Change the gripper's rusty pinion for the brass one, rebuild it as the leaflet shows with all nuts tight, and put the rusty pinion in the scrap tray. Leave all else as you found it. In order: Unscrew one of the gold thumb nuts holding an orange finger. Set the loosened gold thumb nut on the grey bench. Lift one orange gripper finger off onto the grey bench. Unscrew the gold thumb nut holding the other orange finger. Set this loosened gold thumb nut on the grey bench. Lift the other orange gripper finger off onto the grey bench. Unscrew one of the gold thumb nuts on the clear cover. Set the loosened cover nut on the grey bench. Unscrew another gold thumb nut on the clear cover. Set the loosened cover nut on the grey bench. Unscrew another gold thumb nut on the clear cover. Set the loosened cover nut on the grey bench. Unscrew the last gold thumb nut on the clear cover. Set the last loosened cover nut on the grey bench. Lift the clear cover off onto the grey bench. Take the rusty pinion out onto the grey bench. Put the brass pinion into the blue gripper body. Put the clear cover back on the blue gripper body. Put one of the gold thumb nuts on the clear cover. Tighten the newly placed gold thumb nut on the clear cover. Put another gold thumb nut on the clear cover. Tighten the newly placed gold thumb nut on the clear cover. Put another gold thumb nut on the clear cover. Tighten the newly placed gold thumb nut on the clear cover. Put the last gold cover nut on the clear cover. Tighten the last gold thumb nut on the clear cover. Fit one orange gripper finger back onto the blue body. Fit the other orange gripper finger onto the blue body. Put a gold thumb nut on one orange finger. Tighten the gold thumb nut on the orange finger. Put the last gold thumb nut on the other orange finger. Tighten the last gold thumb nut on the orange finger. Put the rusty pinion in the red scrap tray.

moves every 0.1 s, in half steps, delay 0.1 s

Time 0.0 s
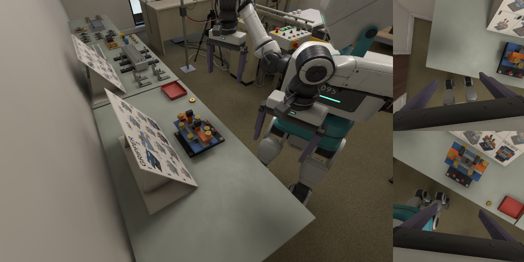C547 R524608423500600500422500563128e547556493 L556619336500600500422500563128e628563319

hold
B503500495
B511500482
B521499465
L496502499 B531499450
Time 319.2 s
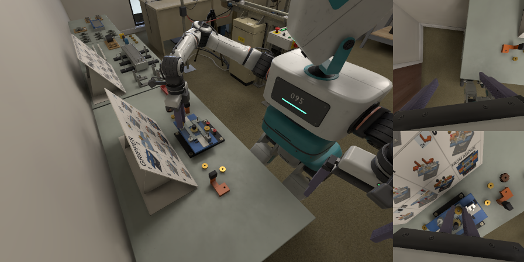C547 R476644391500600500545500589022e500577462 L575617287500600500430500571128e641577265

R500500500500608500500
R500500500498602500510
R500500500500564500506e504490500
R500500500500522500500
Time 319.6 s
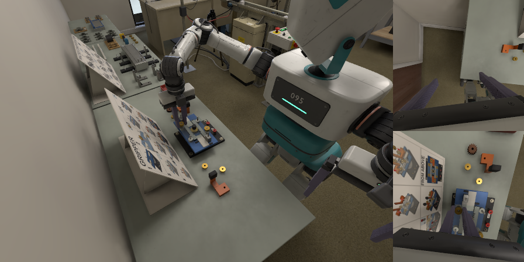C547 R476644391500600500594500534022e501575462 L575617287500600500430500571128e641577265

hold
R500500502500492500500
R500500500500452500500
R500500500500408500500
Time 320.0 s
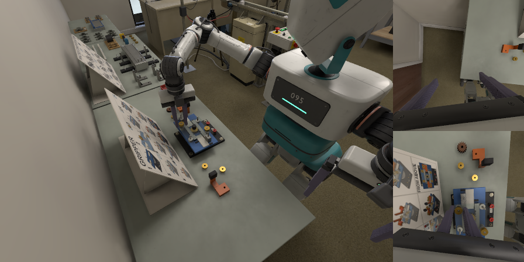C547 R476644391500600500590500544028e501576462 L575617287500600500430500571128e641577265

R500500500500388500500e496512502
R500500500500386500500
R500500500500386500500
R500500500500384500500e496510500
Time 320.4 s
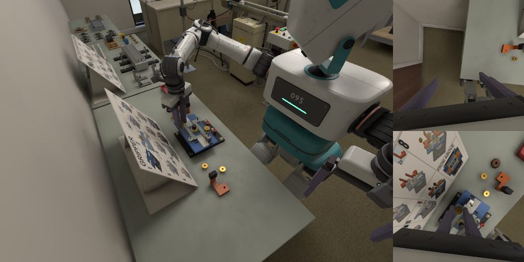C547 R476644391500600500536500593028e500579463 L575617287500600500430500571128e641577265

R498502500500384500500
R500500500500386502500
R500500500500386500500e498506500
R500500500500386500500
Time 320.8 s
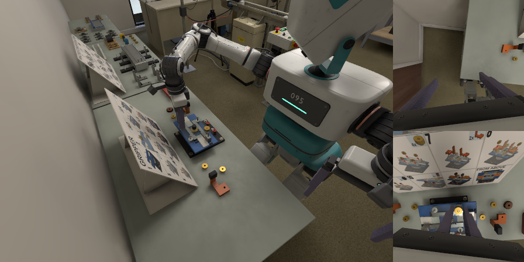C547 R476644391500600499452500588028e499581463 L575617287500600500430500571128e641577265

R500500500500386500500
R500500500502386502500
R500500500500386502500e498506500
R500500500500384500500
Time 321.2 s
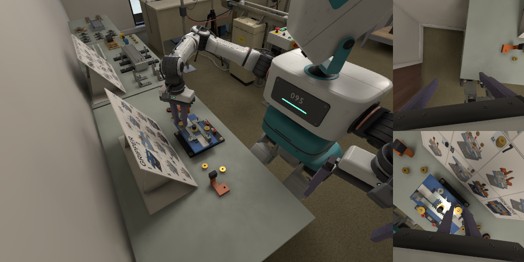C547 R476644391500600500400500509028e498584463 L575617287500600500430500571128e641577265

R500500500500384500500
R500500500500386500500e498506500
R500500500500386500500
R500500500500386502500
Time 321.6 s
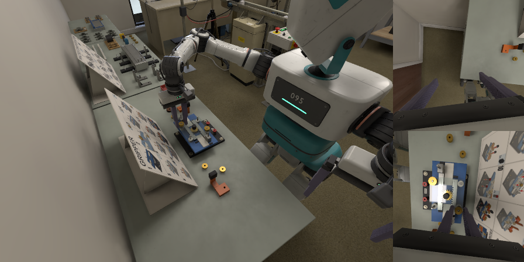C547 R476644391500600500422500438028e498585463 L575617287500600500430500571128e641577265

R500502500500386502500e498508500
R500500500500386500500
R500498500500386500500
R500500500500386500500e498506500
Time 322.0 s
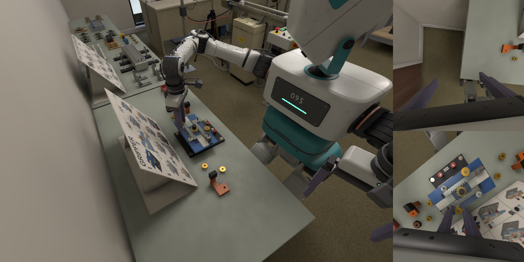C547 R476644391500600500497500400028e497588463 L575617287500600500430500571128e641577265

R500502500500386500500
R500500500500392500500
R500500500500432500500
hold
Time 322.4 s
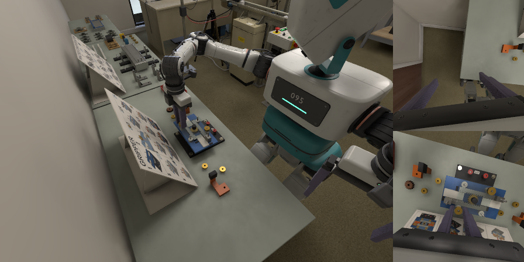C547 R476644391500600500570500428028e497589462 L575617287500600500430500571128e641577265

hold
hold
R500500500500500500472
hold
hold
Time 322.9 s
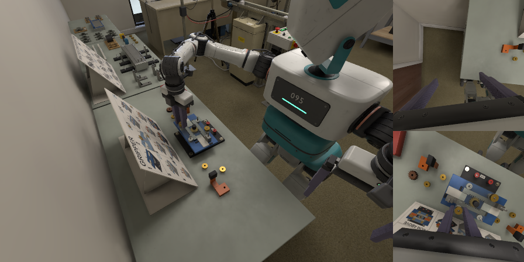C547 R476644391500600500573500431028e497589462 L575617287500600500430500571128e641577265

hold
hold
hold
R500500500500524500500e502492500
R500500500500568500500
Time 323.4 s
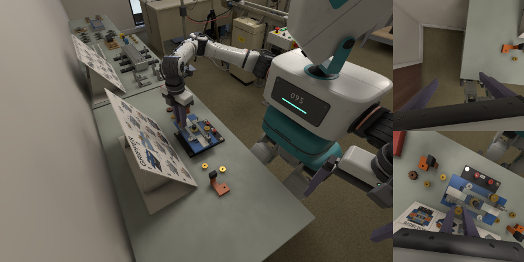C547 R476644391500600500562500422022e497589462 L575617287500600500430500571128e641577265

R500500500500598500500
R500500500500606500500e502492500
R500500500500608500500
R500500500500608500500e502490498
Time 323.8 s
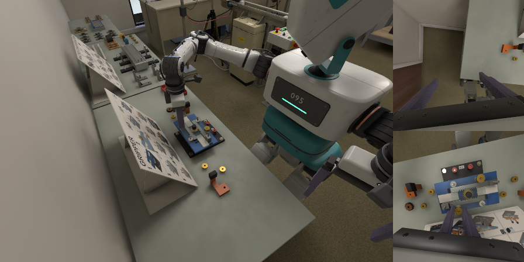C547 R476644391500600500497500400022e497587463 L575617287500600500430500571128e641577265

R500500500500608500500
R500500500500608500500e502490498
R500500500500608500500
R500500500500608500500
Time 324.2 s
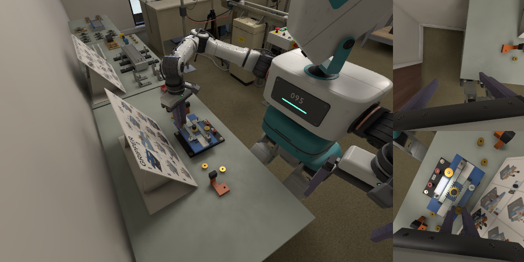C547 R476644391500600500425500434022e498586463 L575617287500600500430500571128e641577265

R500500500500608500500e504488500
R500500500500608500500
R500500500500608500500
R500500500500608500500e504488500
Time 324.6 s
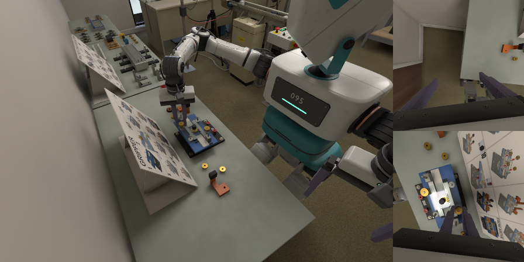C547 R476644391500600500401500510022e498584463 L575617287500600500430500571128e641577265

R500500500500608500500
R500500500500608500500
R500500500500608500500e504488500
R500500500500608500500
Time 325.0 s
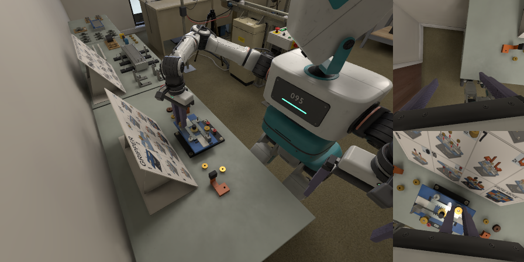C547 R476644391500600500440500580022e499581463 L575617287500600500430500571128e641577265

R500500500500608500500
R500500500500608500500e504488500
R500500500500608500500
R500500500500608500500
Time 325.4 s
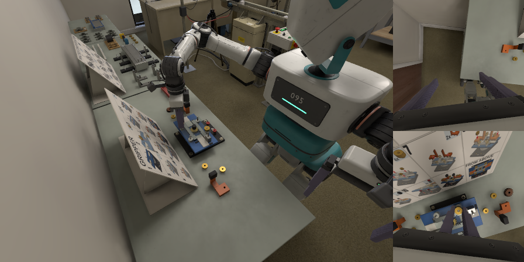C547 R476644391500600500517500599022e500579462 L575617287500600500430500571128e641577265

R500500500500608500500e506486500
R500500500500608500500
R500500500500608500500
R500500500498608500500e508484500
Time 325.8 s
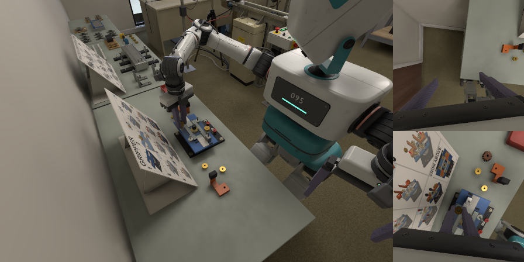C547 R476644391500600500584500555022e501577462 L575617287500600500430500571128e641577265

R500500500500584500510
R500500500500540500507
hold
hold
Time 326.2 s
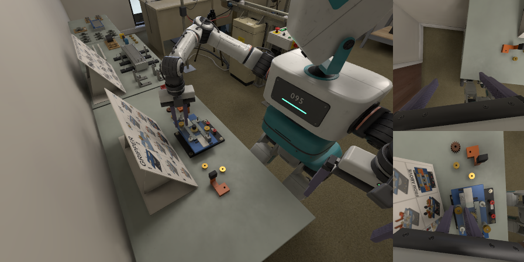C547 R476644391500600500598500520032e502575462 L575617287500600500430500571128e641577265

R500500500500472500500
R500500500500426500500
R500500500500394500500e494512502
R500500500500384500500
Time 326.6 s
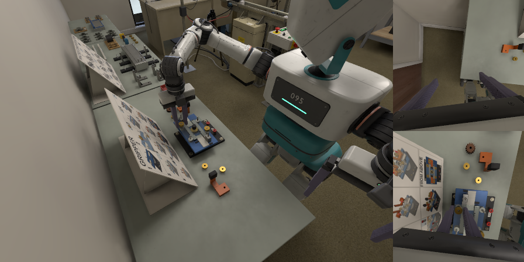C547 R476644391500600500578500562029e501577462 L575617287500600500430500571128e641577265

R500500500500384500500
R500502500500384500500e496512502
R500500500500382502500
R500500500500382502500
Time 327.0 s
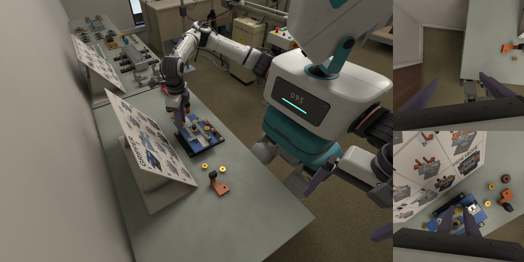C547 R476644391500600499501501600029e500580463 L575617287500600500430500571128e641577265

R500500500502384500500e496510498
R498500502502384500500
R500500500500382500500e498508500
R500502500500382500500
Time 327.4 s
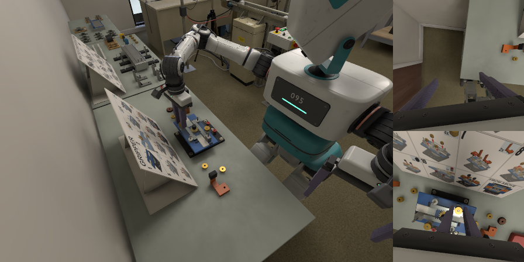C547 R476645391500600500423500564029e499582463 L575617287500600500430500571128e641577265

R500500500500384500500
R500500500502384500500e496508498
R500500500500384502500
R500498500500382500500e498506500
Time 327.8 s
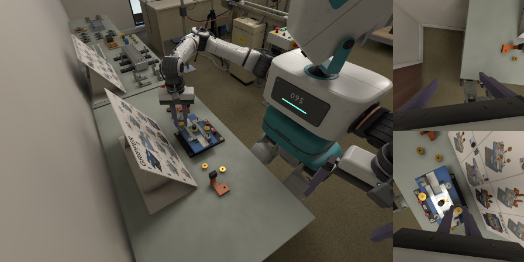C547 R476644391500600500405500470029e498584463 L575617287500600500430500571128e641577265

R500500500500382500500
R500500498500384500500
R500500500500384500500e498506500
R500500500500382502500
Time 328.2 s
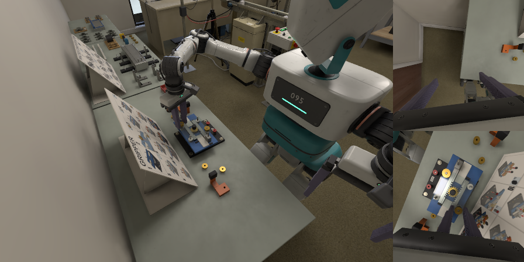C547 R476644391500600500463500407029e497586463 L575617287500600500430500571128e641577265

R500500500500382502500
R500500502500384500500e498508500
R500500500500384500500
R500500500500384500500
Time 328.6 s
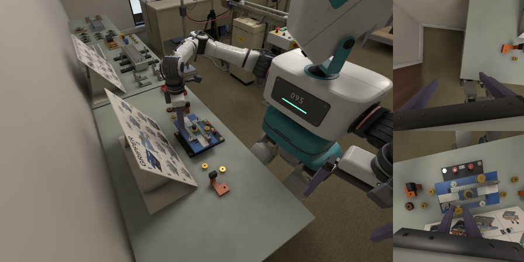C547 R476644391500600500539500408029e497588463 L575617287500600500430500571128e641577265

R500500500500410500500e500504502
R500500500500456500500
R500500500
hold
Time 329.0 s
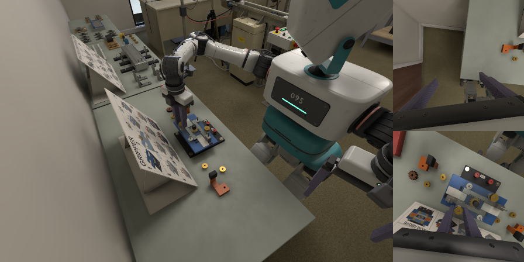C547 R476644391500600500573500431029e497589463 L575617287500600500430500571128e641577265

hold
R500500500500500500471
hold
hold
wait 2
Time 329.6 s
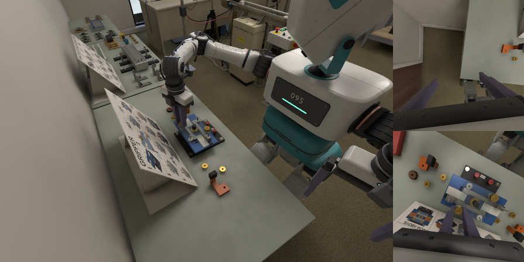C547 R476644391500600500573500431023e497589462 L575617287500600500430500571128e641577265

hold
R500500500500524500500
R500500500500568500500
R500500500500598500500e502492500
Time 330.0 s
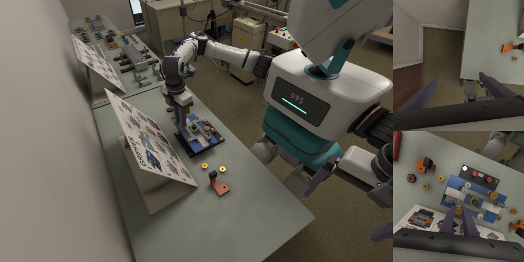C547 R476644391500600500555500416023e497589462 L575617287500600500430500571128e641577265

R500500500500606500500
R500500500500608500500
R500500500500608500500e504490504
R500500500500608500500
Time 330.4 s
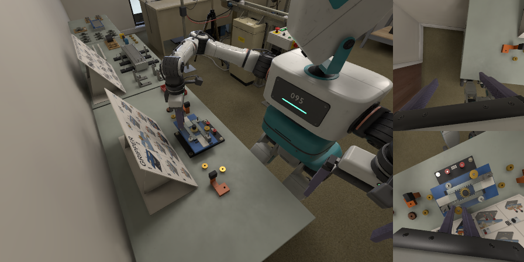C547 R476644391500600500467500406023e497587463 L575617287500600500430500571128e641577265

R500500500500608500500
R500500500500608500500e504490502
R500500500500608500500
R500500500500608500500
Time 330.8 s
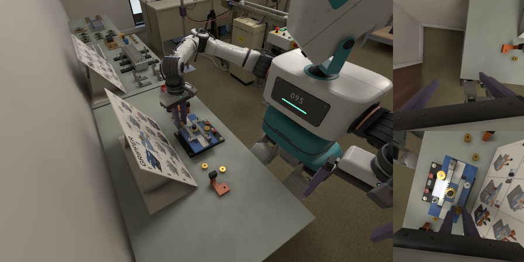C547 R476644391500600500413500451023e498585463 L575617287500600500430500571128e641578265

R500500500500608500500e504488502
R500500500500608500500
R500500500500608500500
R500500500500608500500e504490500
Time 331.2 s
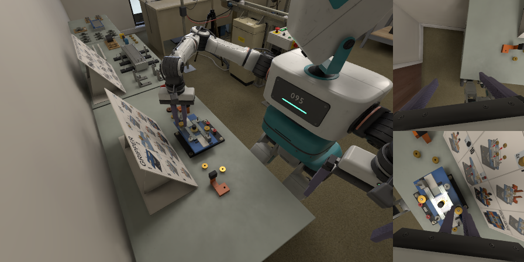C547 R476644391500600500405500530023e498583463 L575617287500600500430500571128e641577265

R500500500500608500500
R500500500500608500500
R500500500500608500500e504488502
R500500500500608500500
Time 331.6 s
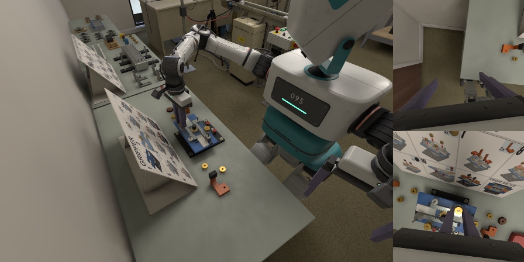C547 R476644391500600500466500594023e499581463 L575617287500600500430500571128e641577265

R500500500500608500500e506484500
R500500500500608500500
R500500500500608500500
R500500500500608500500
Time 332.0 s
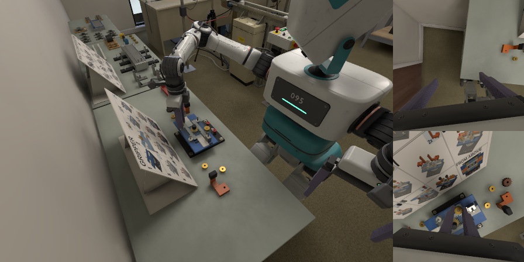C547 R476645391500600500536500593023e500579462 L575617287500600500430500571128e641577265

R500500500500608500500e506484498
R500500500500608500500
R500500500500608500500
R500500500500584500510
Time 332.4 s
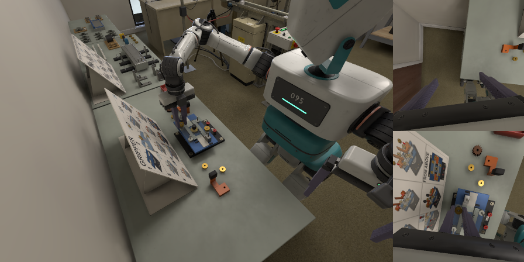C547 R476645391500600500593500537023e501576462 L575617287500600500430500571128e641577265

R500500500500540500506
hold
hold
hold
hold
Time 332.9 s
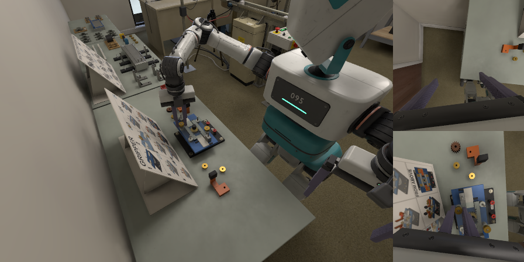C547 R476645391500600500598500520023e501576462 L575617287500600500430500571128e641577265

hold
hold
R500500500500474500500e502496500
R500500500500428500500
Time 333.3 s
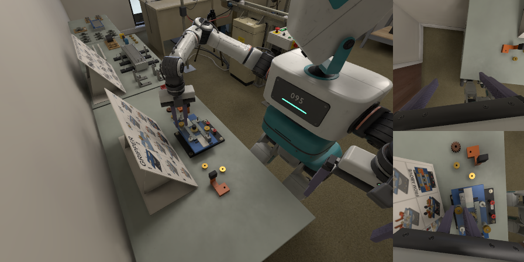C547 R476645391500600500597500523029e501575462 L575617287500600500430500571128e641577265

R500500500500394500500
R498500502500384500500e496510502
R500500500500384500500
R500498498500384500500
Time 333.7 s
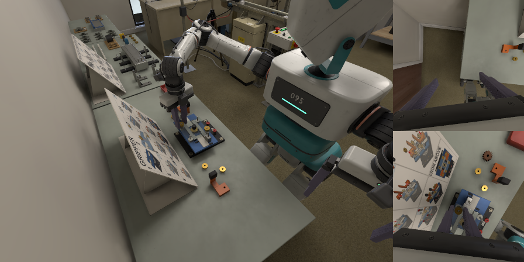C547 R476644391500600500554500584029e500578462 L575617287500600500430500571128e641577265

R500500500500382500500
R500500500500382500500e496512502
R500500500500382500500
R500500500500384502500e498508502
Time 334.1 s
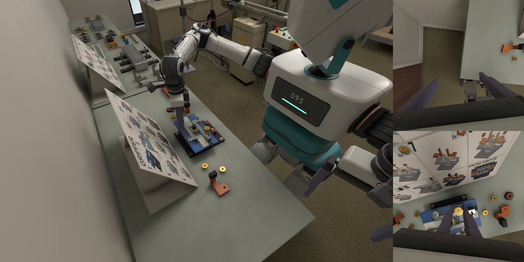C547 R476644391500600500457500591029e499581463 L575617287500600500430500571128e641577265

R500502500500384502500
R500500500500382500500
R500500500502382500500e498506500
R500500500502384500500
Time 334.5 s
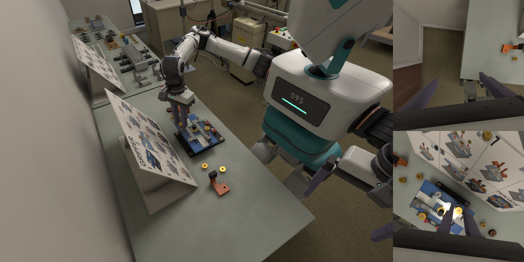C547 R476644391500600500406500535029e498583463 L575617287500600500430500571128e641577265

R500498500500384500500
R500500500500384500500e498508502
R500502500500384502500
R500500498500382502500
